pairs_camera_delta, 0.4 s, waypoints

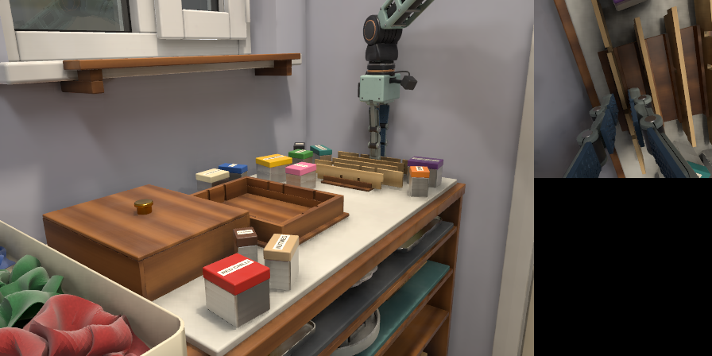R 271 -66 1073, 3 96 27, -64 23 -74, 17. Camera 1080, -3 -96 -27

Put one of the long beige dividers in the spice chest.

position x=+0 y=+9 z=+3 rotation rx=+0.1 ry=+0.0 rz=+0.1
